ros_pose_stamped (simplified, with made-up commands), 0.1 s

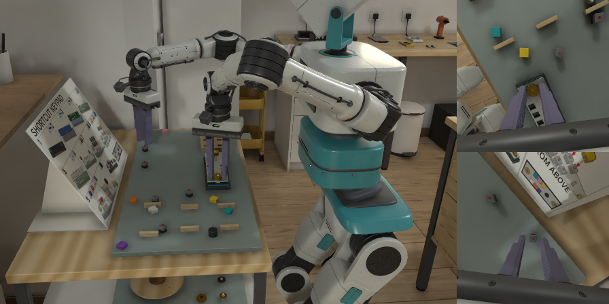R 609 -214 56, 0 0 -100, 65 -76 0, 31. L 387 43 57, 0 0 -100, 96 -29 0, 26. Base. Camera 460 1183 653, -8 -90 -42, -100 8 1
right_pose: {position: {x: 0.6086, y: -0.2143, z: 0.0564}, orientation: {x: 0.938, y: 0.346, z: -0.001, w: 0.001}}
right_gripper: {position: 0.0311}
left_pose: {position: {x: 0.3875, y: 0.0432, z: 0.0570}, orientation: {x: 0.802, y: 0.597, z: 0.000, w: 0.001}}
left_gripper: {position: 0.0257}
base: {forward: 0.0000, left: 0.0000, turn_left: 0.000}

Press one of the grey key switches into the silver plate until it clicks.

right_pose: {position: {x: 0.6086, y: -0.2143, z: 0.0563}, orientation: {x: 0.938, y: 0.346, z: -0.001, w: 0.001}}
left_gripper: {position: 0.0171}
